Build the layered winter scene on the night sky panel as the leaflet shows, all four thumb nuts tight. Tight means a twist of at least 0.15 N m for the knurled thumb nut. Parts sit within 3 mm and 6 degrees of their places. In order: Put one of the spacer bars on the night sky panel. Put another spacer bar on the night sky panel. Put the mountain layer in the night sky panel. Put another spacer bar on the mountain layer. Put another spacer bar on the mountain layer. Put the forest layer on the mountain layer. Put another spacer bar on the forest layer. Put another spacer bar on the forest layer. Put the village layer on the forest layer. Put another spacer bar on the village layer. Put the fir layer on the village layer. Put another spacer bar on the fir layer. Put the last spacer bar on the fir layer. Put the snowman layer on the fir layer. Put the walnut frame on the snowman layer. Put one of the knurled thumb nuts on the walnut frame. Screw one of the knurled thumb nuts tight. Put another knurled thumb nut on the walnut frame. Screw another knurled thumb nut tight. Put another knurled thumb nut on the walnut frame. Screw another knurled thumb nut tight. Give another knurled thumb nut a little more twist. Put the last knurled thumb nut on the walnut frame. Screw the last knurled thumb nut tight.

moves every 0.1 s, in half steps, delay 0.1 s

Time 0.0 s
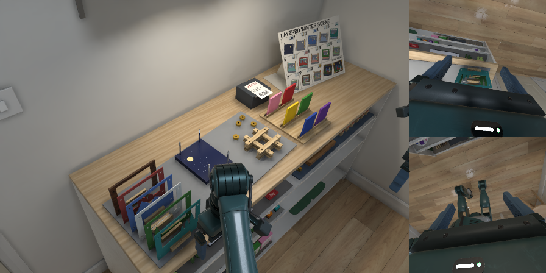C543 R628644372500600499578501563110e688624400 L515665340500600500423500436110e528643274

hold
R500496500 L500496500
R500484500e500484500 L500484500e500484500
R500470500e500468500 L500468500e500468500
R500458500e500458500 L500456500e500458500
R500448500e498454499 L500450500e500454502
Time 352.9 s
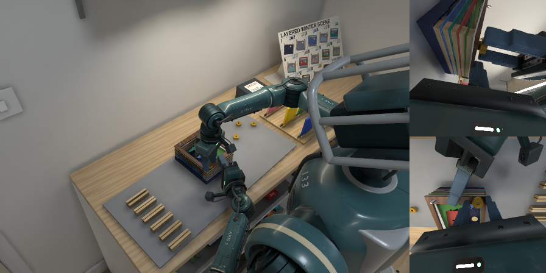C543 R509700426501600500452500412036e577645460 L520699436473505596498400505000e510708314

R500500500500438500500
R500502502500438500500
R499502502500440500500
R498502500498442500500
R500500500498442499500
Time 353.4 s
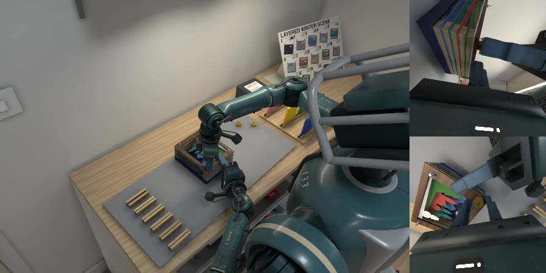C543 R509700426501600500509500400036e576644460 L520699436473505596498400505000e510708314

R500500502500440498500
R500502500500438500500
R500502500500438500500
R499500502500440500500
R499500502498440500500
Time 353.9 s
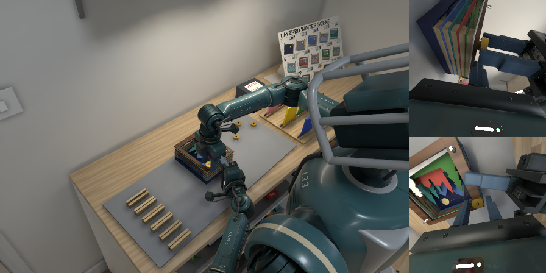C543 R510700426502600501563500422036e576644459 L520699436473505596498400505000e510708314

R498500500498440500500
R500500500500446500500
R500500500500468500500
hold
hold
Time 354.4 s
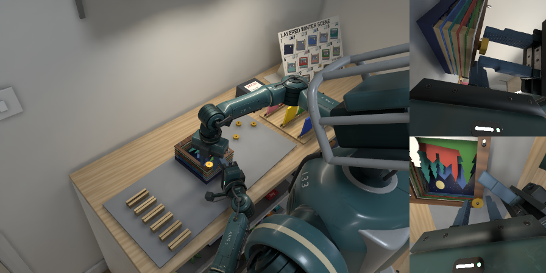C543 R510700426501600501590500456036e576643459 L520699436473505596498400505000e510708314

R500502502
hold
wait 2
R499500502500500500496
hold
R500500500500500500496
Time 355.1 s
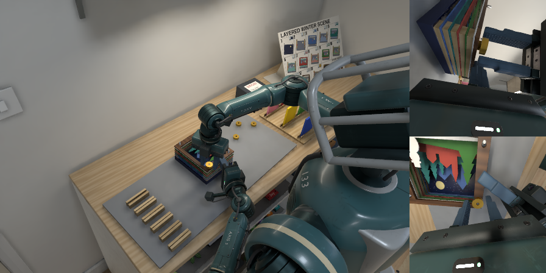C543 R510700426501600501589499455032e576643460 L520699436473505596498400505000e510708314

hold
R500500500500500500496
hold
R499502502500500500496
hold
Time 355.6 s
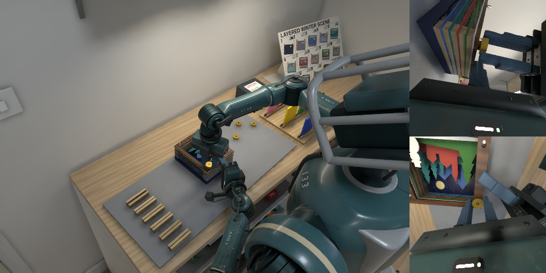C543 R510700426501600501589500455024e576643460 L520699436473505596498400505000e510708314

hold
hold
R500502500500500500496
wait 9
R499500502
hold
hold
R500500500500508498500
R500500500500538500500
R500500500500566500500
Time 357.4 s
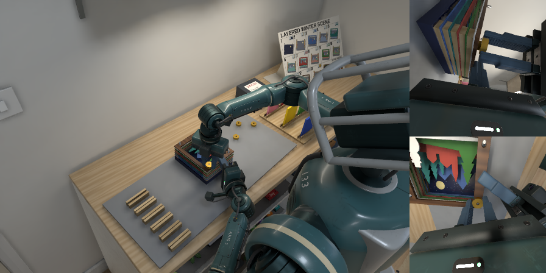C543 R510700426501600501589499454023e576643460 L520699436473505596498400505000e510708314

R500500502500572500506
R498502500500556500506
R498502500500536500500
R498502500500528500500
R500502502500526500500
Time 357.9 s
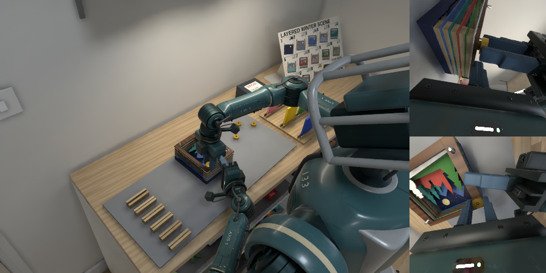C543 R510700426501600500554500416024e576644460 L520699436473505596498400505000e510708314

R500500502500526500500
R500500500500526500506
R498502500500524500500
R498502500500524500500
R498502500500532500500
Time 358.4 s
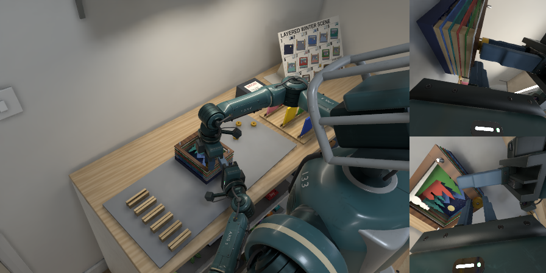C543 R510700426501600500532500405023e576644460 L520699436473505596498400505000e510708314

R500500500500552500500
R500500502500570500500
R500500500500572500506
R500502500502554500500
R498502500500536500500
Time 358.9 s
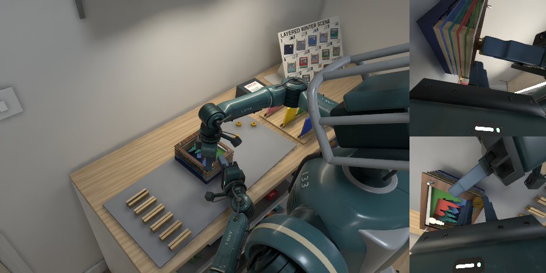C543 R509700426501600500481500402024e577645460 L520699436473505596498400505000e510708314

R498502500500528500500
R500500502500526500500
R500500500500524500506
R500500500500524498500
R500500500500526498500
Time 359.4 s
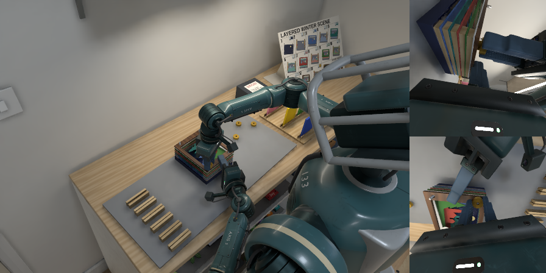C543 R509700426501600500454500411023e577645460 L520699436473505596498400505000e510708314

R498500500500528500500
R499502502500528500500
R500502500500526500506
R500502500500526500500
R500502500500526500500
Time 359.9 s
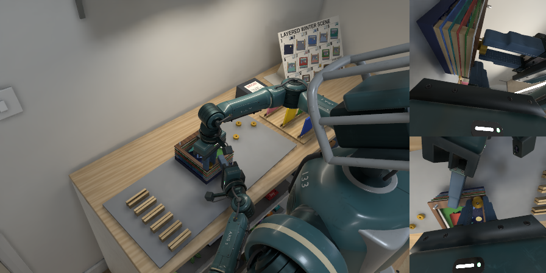C543 R509700426501600500434501425024e576646460 L520699436473505596498400505000e510708314

R498502500500528500500
R498500500500528500500
R500500500500526500500
R500500500500526500500
R498502500500526500500
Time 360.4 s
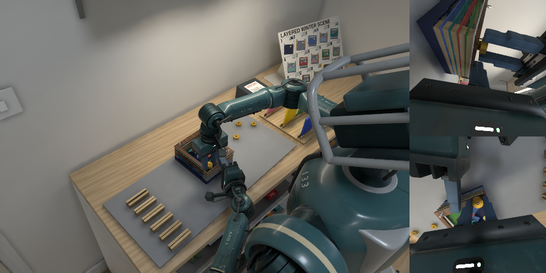C543 R509700426501600500417501444024e577646460 L520699436473505596498400505000e510708314

R499502502500530500500
R498502500500550500500
R498500500500568500500
R500500500500576500500
R498500500500580500500
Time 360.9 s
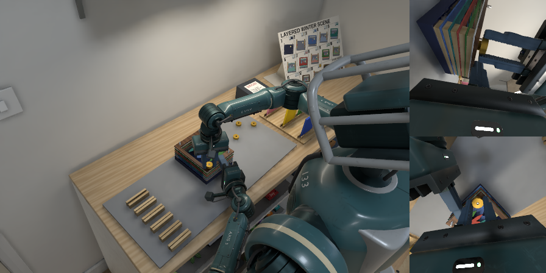C543 R509700426501600499402501483024e577647460 L520699436473505596498400505000e510708314

R499500502502580500506
R499500502502572500500
R498502500500542500500
R498502500500512500506
hold
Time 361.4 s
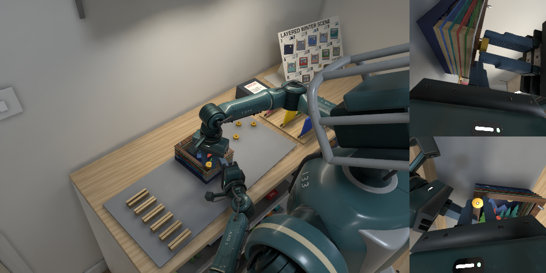C543 R510700427501600500410501544023e577648459 L520699436473505596498400505000e510708314

hold
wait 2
R498502500500500500514e501522498
R498502500500500500513
hold
hold
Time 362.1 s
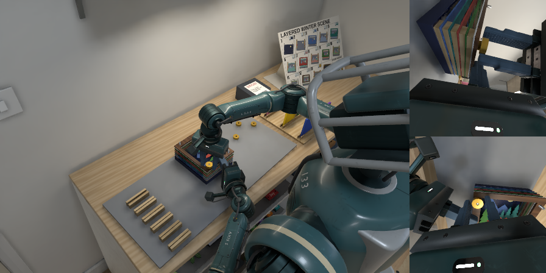C543 R509700426501600500411501545035e577651459 L520699436473505596498400505000e510709314

hold
hold
hold
R500500502
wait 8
R500502500500500500496
hold
R500500500500500500496
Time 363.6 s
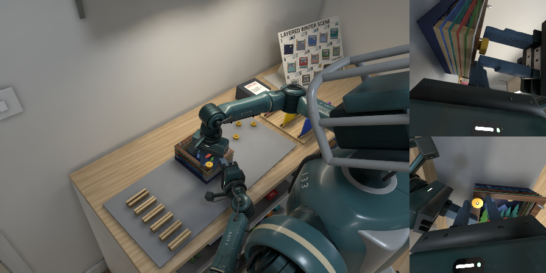C543 R510700427501600500411501545033e577651459 L520699436473505596498400505000e510709314

hold
R499500502498500500496
hold
R500502500500500500496
hold
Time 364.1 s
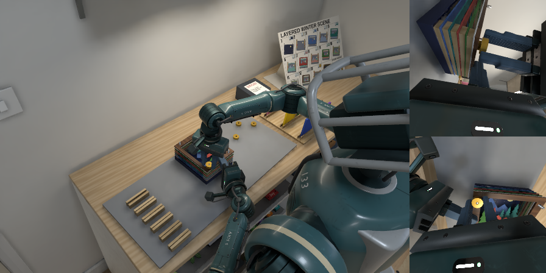C543 R509700427500600499411501545025e577651459 L520699436473505596498400505000e510709314

R498502500500500500496
hold
hold
hold
R500500500
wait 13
R500500500500500500515
R500500500500500500513
hold
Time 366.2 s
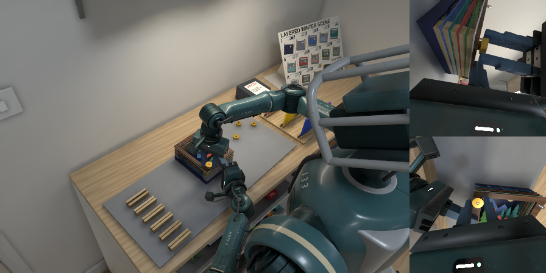C543 R510700426500600500411501545031e577651459 L520699436473505596498400505000e510709314

hold
hold
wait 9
R499502502500486500500
R499502502500462500500
R500500500500444500500
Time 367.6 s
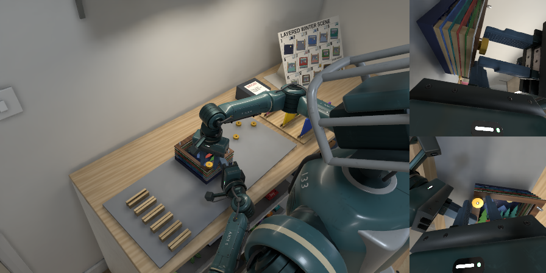C543 R510700427500600500407500537035e577651459 L520699436473505596498400505000e510709314

R500500500500440500500
R498500500500440500500
R499500502500440500500
R500500500500440500500
R500500500500440500500
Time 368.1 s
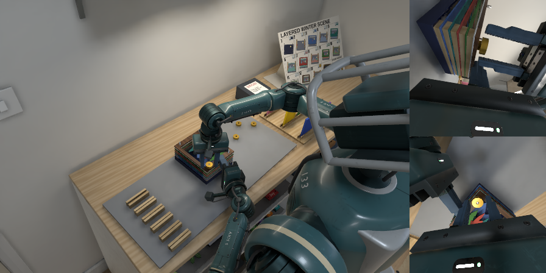C543 R509700427501600500402501481035e577650459 L520699436473505596498400505000e510709314

R498502500500440500500
R498502500500440500500
R500500500500440500500
R500500502500440500500
R500500502500438500500
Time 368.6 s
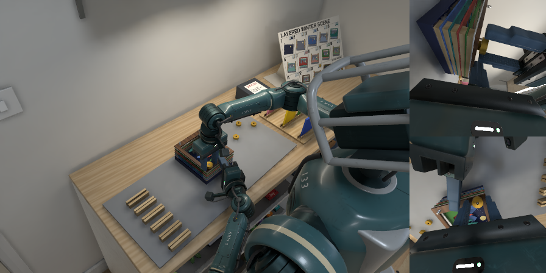C543 R509700426500600501429501430035e577648459 L520699436473505596498400505000e510709314

R500500502498440500500
R500502500498440500500
R500502500500440500500
R498500500500440500500
R498500500500440500500
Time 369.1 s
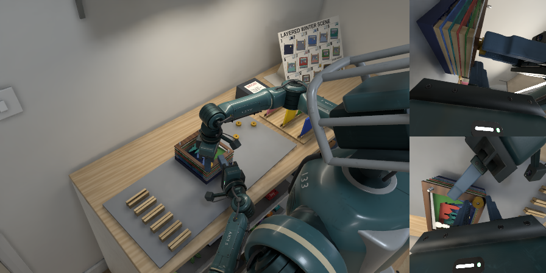C543 R509700426500600500479500402035e577647460 L520699436473505596498400505000e510709314

R500502500500440500500
R500500500500440502500
R499500502500440502500
R499502502500440500500
R500502500500440498500
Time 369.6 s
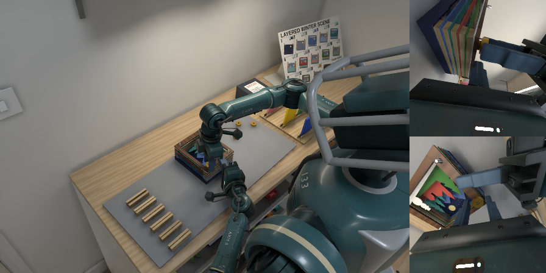C543 R509700426499600500536501407035e577646460 L520699436473505596498400505000e510709314

R500500500500440500500
R500500502500440500500
R500500502500440500500
R498500500500440500500
R498500500500452500500
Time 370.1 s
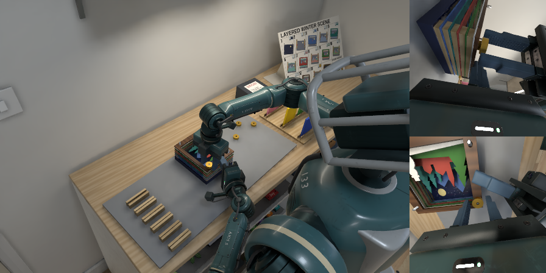C543 R510700426499600500581501442035e577646460 L520699436473505596498400505000e510709314

R500502500500478500500
hold
hold
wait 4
R499500502500500500496
hold
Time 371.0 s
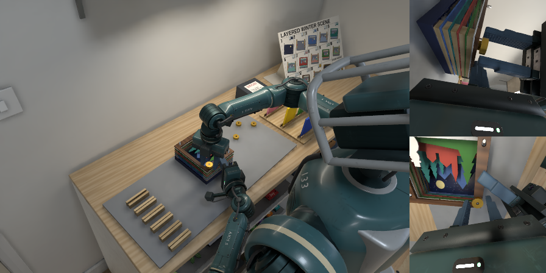C543 R510700426499600500589501455035e577645460 L520699436473505596498400505000e510709314

R500500500500500500496
hold
R498500500500500500496
hold
R500500500498500500496
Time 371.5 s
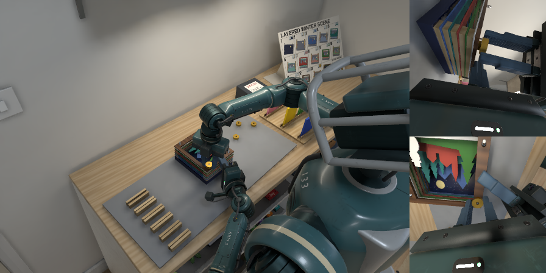C543 R510700426499600500589501455025e577645460 L520699436473505596498400505000e510709314

hold
R500502502500500500496
hold
hold
hold
hold
hold
hold
hold
R498500500
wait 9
R500500500500508500500
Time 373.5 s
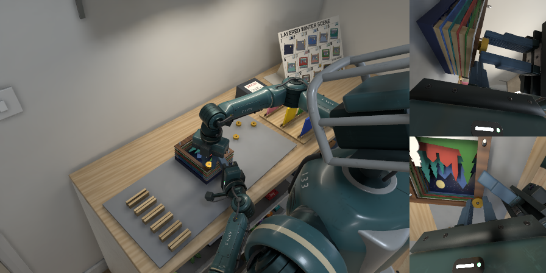C543 R510699426499600500589501455022e577645460 L520699436473505596498400505000e510709314

R500500500500520500500
R500500500500528500500
R499500502500526500500
R500502502500520500500
R500502500500514500500
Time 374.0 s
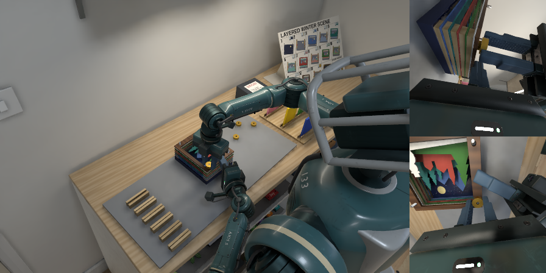C543 R510699426499600500580501440023e577646460 L520699436473505596498400505000e510709314

R498502500500512500506
R498502500500510498500
R500502502500510500500
R500500502500512500500
R500500502500512500500
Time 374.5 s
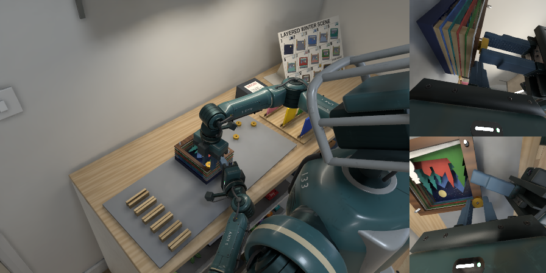C543 R510699426499600500574501432024e577646460 L520699436473505596498400505000e510709314

R500500500500510500500
R498500500500514500500
R498500500500524500500
R499502502500530500500
R500502502500530500500
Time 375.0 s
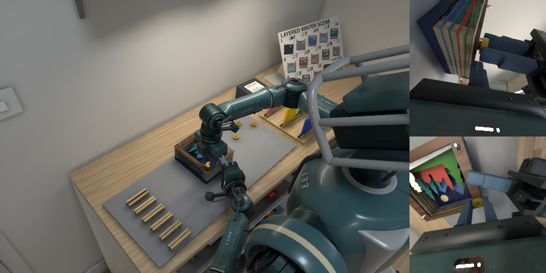C543 R509699426499600500561501421024e577646460 L520699436473505596498400505000e510709314

R500502502500530500500
R498502500500532500500
R498500500500530500500
R499500502500530500500
R500500502500530500500
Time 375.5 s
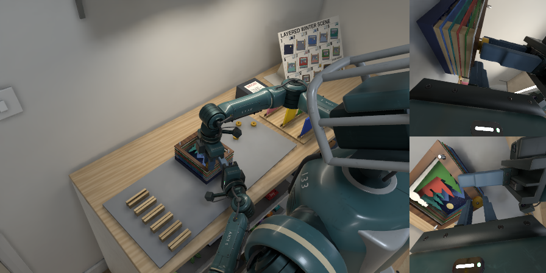C543 R509699426499600500536501407023e577646460 L520699436473505596498400505000e510709314

R500502502500530500500
R498502500500530500500
R498502500500532500500
R498500500500524500500
R500500502498512500500
